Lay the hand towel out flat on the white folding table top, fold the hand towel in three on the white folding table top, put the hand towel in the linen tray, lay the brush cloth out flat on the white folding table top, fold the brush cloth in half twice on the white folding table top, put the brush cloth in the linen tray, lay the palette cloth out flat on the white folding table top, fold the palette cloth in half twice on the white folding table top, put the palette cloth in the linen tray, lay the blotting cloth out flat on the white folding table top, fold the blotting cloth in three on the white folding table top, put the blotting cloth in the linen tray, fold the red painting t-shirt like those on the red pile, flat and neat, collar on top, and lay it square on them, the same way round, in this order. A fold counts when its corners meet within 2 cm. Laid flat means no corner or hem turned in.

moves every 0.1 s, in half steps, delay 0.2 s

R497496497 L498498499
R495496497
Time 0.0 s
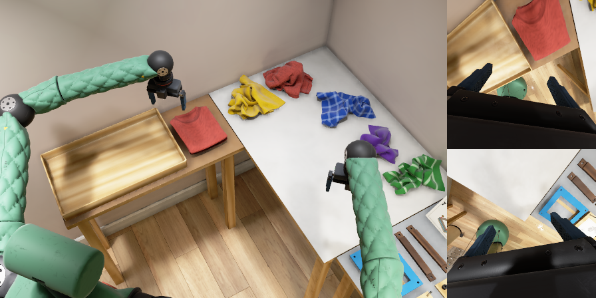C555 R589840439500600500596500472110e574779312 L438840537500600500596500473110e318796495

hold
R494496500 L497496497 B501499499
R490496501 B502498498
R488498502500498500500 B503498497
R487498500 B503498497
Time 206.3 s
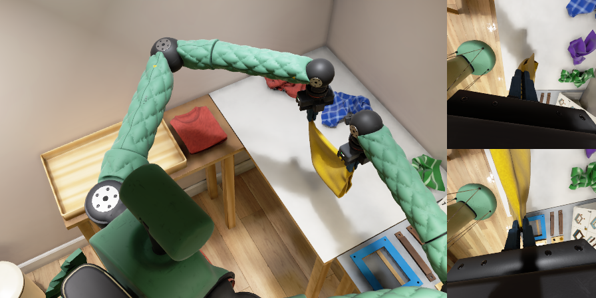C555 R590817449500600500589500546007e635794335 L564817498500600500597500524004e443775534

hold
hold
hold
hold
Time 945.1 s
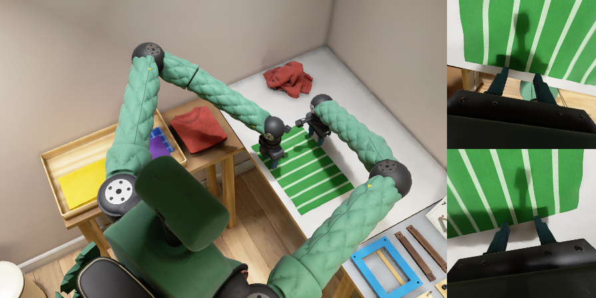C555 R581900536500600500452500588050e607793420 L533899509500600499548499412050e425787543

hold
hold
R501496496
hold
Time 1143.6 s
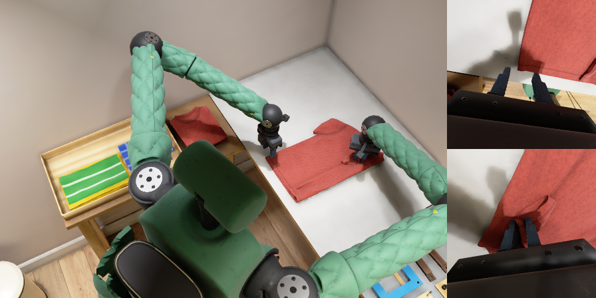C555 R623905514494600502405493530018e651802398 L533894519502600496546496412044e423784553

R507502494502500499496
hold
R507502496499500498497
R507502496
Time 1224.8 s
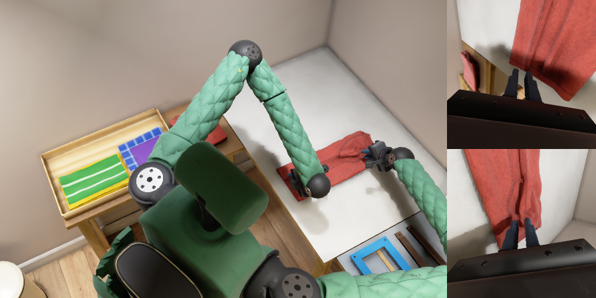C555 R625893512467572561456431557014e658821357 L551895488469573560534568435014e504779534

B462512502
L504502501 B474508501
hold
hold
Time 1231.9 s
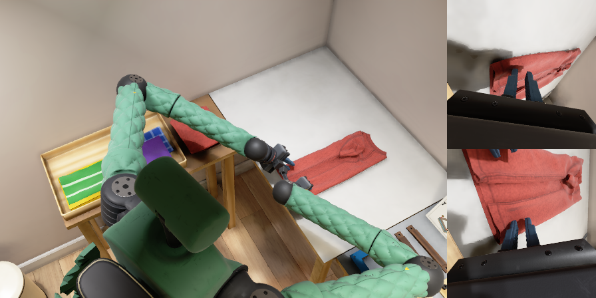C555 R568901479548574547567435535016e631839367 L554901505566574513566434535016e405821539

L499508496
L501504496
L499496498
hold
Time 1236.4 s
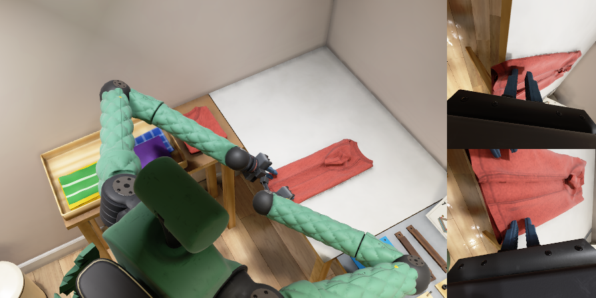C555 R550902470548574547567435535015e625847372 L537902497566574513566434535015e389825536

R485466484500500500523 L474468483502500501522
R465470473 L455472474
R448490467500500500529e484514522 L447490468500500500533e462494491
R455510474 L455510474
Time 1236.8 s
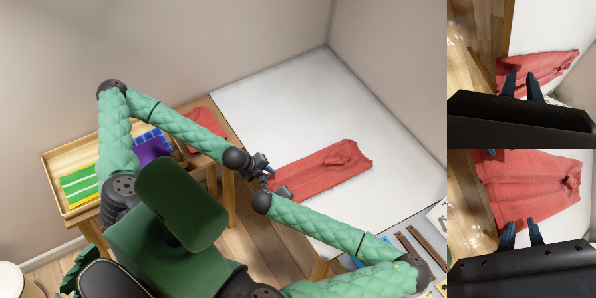C555 R548898468548574547567435535036e625847372 L533898495566574513567434535032e387823536

R471524486500500500517 L473524481500500500517
R494540493 L493538492
R509546502 L508544500
R523536508e505502488 L522536510
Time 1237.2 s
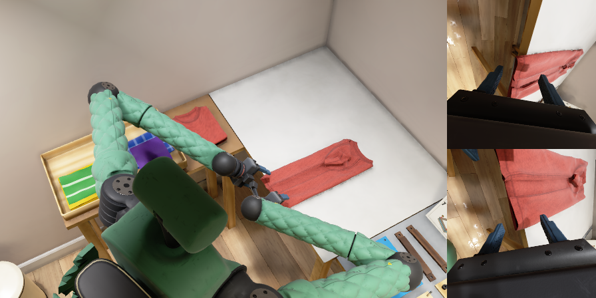C555 R540901463548574547567435535072e622851375 L525902490566574513566434535071e380824533

R532516515 L532518517e536506510
R537502520 L537504518
R534500517500500500492 L536498514500500500493
R521490508 L521488508
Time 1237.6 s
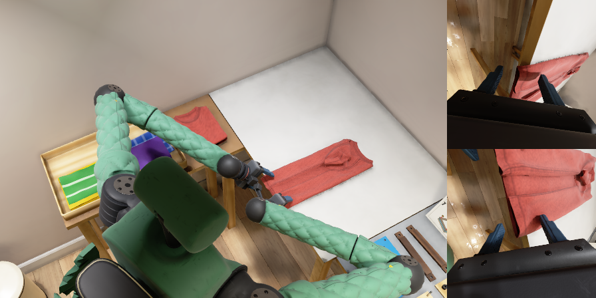C555 R545908466548574546567435535072e623852373 L530908493566574513566434535071e384828534

R506482500500500500487 L506480500500500500480
R496478495 L494478495
R492476494500500500490 L491478492500500500490
R490476495500500500485 L493476492500500500485
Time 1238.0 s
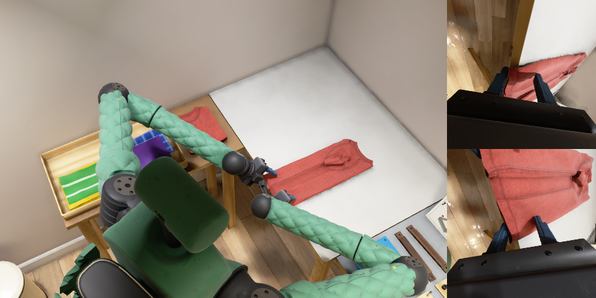C555 R549906468548575546567435535051e624850371 L533906495566574513566434535051e387827535

R492478494 L496478493
R496486495 L496484495
hold
hold
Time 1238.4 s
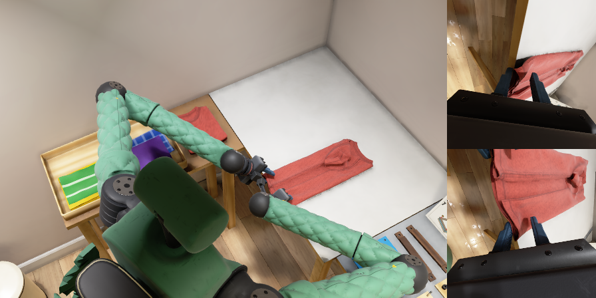C555 R547902467548575546567435535037e624849372 L532902494566574513566434535036e386825535

hold
R499498496502500499493 L499500496500500500493
R497500497502500499485e501496502 L499502496500500500485
R497502497 L497502497
R495502497500500500481 L497502497502500499488
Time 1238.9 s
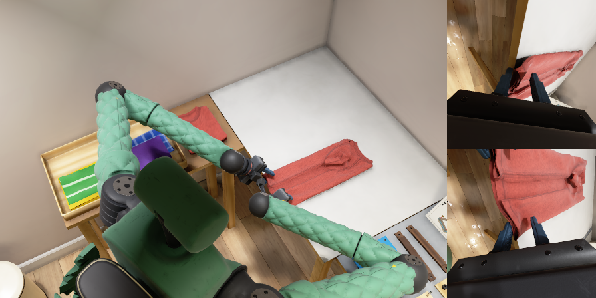C555 R547902467548574547567435535037e624849372 L532902494566574513566434536036e386825535

R494504495 L497502497
R496502495501500502494 L496502495500500500494
R498502494
R496500495500500500495 L496502495500500500495
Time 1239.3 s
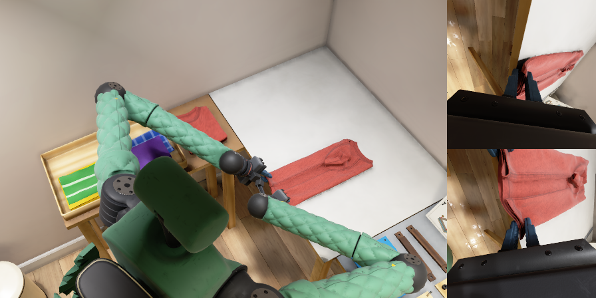C555 R546903467548574546567435535008e624849373 L531903494566574513566434535008e385826534

R496500495 L497502497
R497502497 L497502497
hold
L499500496
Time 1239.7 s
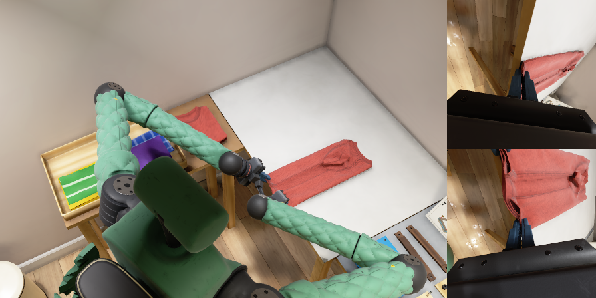C555 R545904466548575546567435535005e624849373 L530904493566574513566434535005e384826534

R499498496
hold
L499498498
hold
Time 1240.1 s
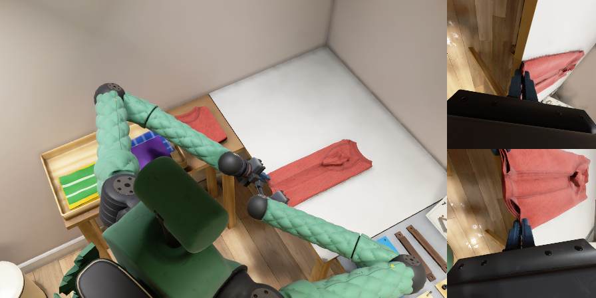C555 R545904466548574547567435535005e623850373 L530904493567573513566434535005e384826534

hold
hold
hold
R501498498
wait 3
R501476498497500505500 L499478496497500505500e514476511
R499454496497500509500 L498456494497500509500
R499444496495500512500 L498444494496500514500
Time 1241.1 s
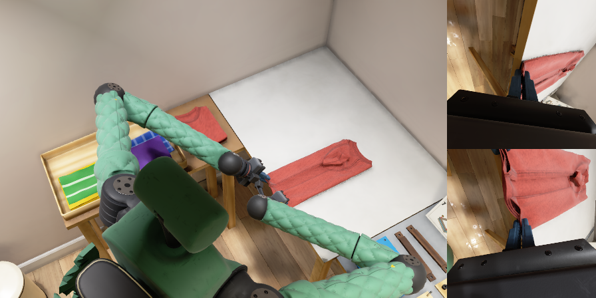C555 R545904466548575546568435535005e624850373 L530904493566574513566434535005e384826534

R499444496493500512500e513472500 L498444494494502514500
R496444495493500512500 L497444497491502513500
R494444495493500512500 L497446497491500513500
R494444495492500515500 L499444496492500515500
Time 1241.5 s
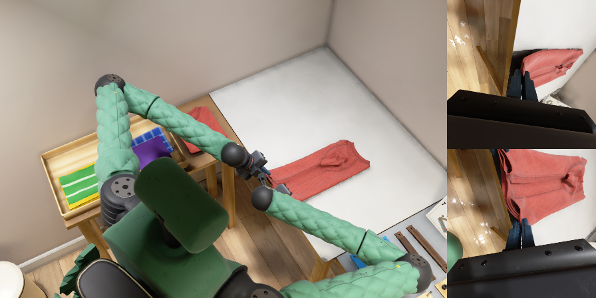C555 R545893466541580543573443538005e626845372 L530893492560580510572442537005e386818537

R496444495492500515500 L501446496493500517500e527454513
R499446496491500517500 L499446498493500519500
R499446498491500517500 L499446498491500519500
R500446500491500517500e509474495 L499444496491500517500
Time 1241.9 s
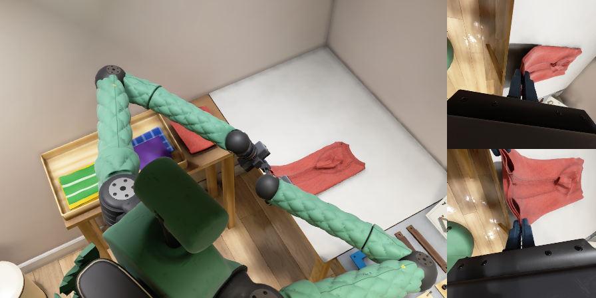C555 R544881465532586539578453541005e628841372 L529882492551586505578452541005e389809539

R499448498491500517500 L499444496491500517500
R501446498491500519500 L499444496491500519500
R503448495490500522500 L501446498490500522500
R508448498490500522500 L506446500490500522500
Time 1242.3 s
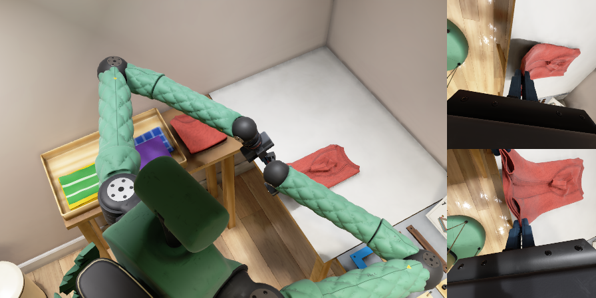C555 R544870465520593532584467543005e630836371 L529871493539592499583465544005e393800540

R511454503489500520500 L513452502489500520500
R519460507489500520500e503494495 L518460505489500520500e552474507
R524470510489500520500e508492485 L523470508489500520500
R531480512491500519500 L531478512489500520500
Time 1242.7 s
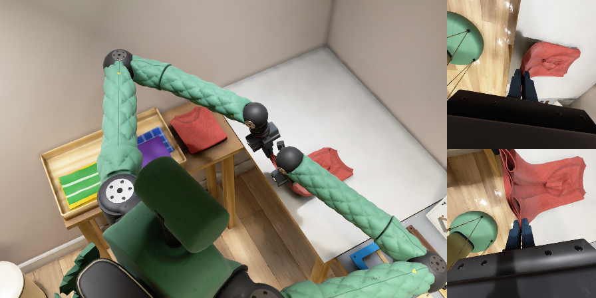C555 R546860466506597525587483545005e632832368 L531861493525596492587482546005e399793541

R536486514491500519500 L536486514491500519500
R538498516491500517500 L541496517491500519500
R541500519493500517500 L543500518493500517500
R541504519492500515500 L541504519492500515500
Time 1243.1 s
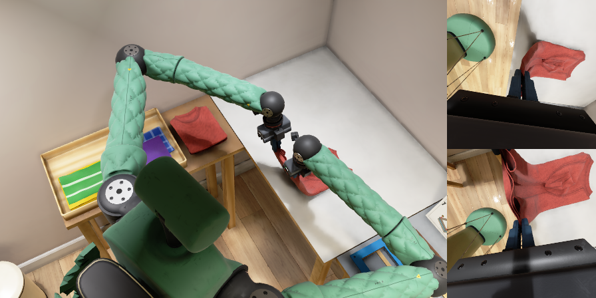C555 R553857469492598517589499546005e634831365 L538857496511598484588498547005e411789542

R542504521492502515500 L541506517492500515500
R541510519494502514500 L541508517494500514500
R543512518494500514500 L541512517494500514500
R543514518494500514500 L541514517494500514500
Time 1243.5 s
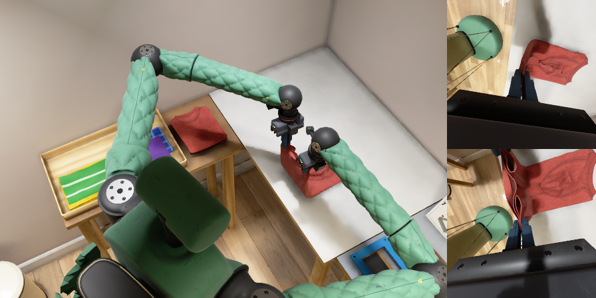C555 R562859474481597512588512545005e634832362 L547859501499598478588511546005e424789543

R539516520493500512500e497510503 L539516520494500514500e571512493
R539520518493500512500 L539518520493500512500
R539520518494500514500 L539520520493500512500
R539522518494500514500 L539526520493500512500
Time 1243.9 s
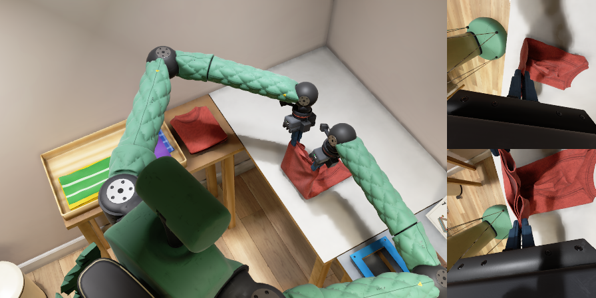C555 R571863479471595507586523545005e634835360 L556863505489596473586523545005e437791542

R537524518493500512500 L539528518495500512500
R535528519493500511500 L537528518495500512500
R534528517493500511500 L534528517495500512500
R534528517495500512500 L534528515493500512500
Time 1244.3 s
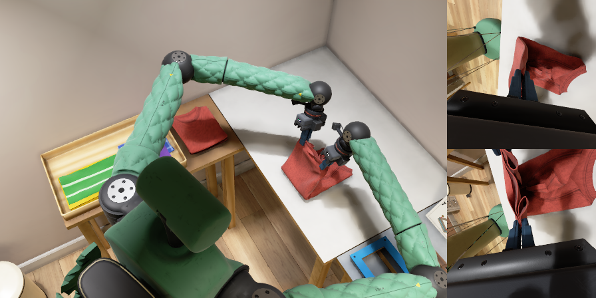C555 R579868483461592502583534543005e633837361 L564869510481593468584532544005e449794540

R532526517495500512500 L531528514495500512500
R532530515495500510500 L532532515495500512500
R529534514495500510500 L530534518495500510500e571530472
R529536514495500510500 L530534516495500510500
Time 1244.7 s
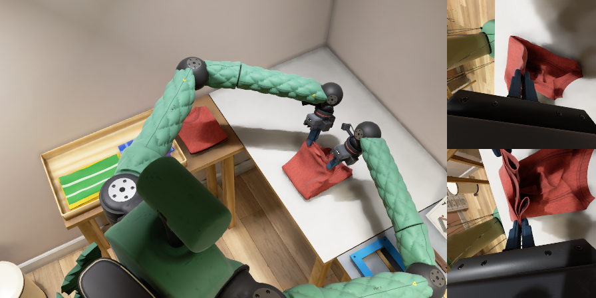C555 R587875487454589498580543542005e631841363 L572875513472589464580542542005e461799536

R529536514495500510500 L529534514497500509500
R527536515494502508500 L529538512497500509500
R524532511496502507500 L527532513496500507500
R512518507 L515520508
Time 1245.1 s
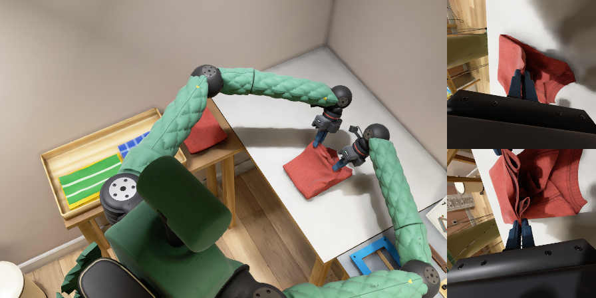C555 R594883490447584494576551540005e629844366 L579884517465585461577550540005e473804531

R502506501
hold
L496494499500500500500
hold
